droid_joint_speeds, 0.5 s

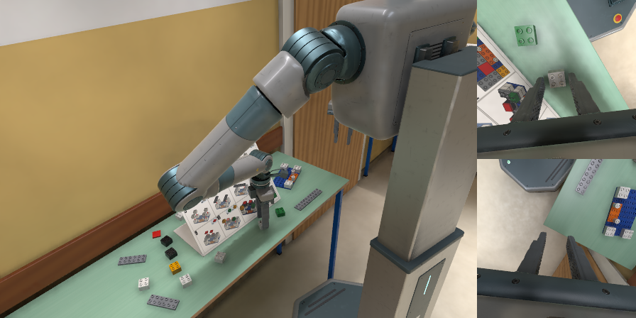R joints 48 48 -81 136 54 -94 141, 362 -200 208, 0 0 -100, 83 56 0, 39. L joints 23 48 -77 120 -147 78 -31, 314 236 36, 0 0 -100, -97 23 0, 46. Torso joints 916. Base. Camera -449 701 853, 76 -39 -52, -49 -87 -8

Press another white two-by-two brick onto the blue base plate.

[0.00, 0.00, 0.00, 0.00, 0.00, 0.00, 0.00, 0.70, -0.01, -0.02, -0.01, -0.06, -0.02, -0.04, -0.01, 0.64, 0.000, 0.000, 0.000, 0.000]
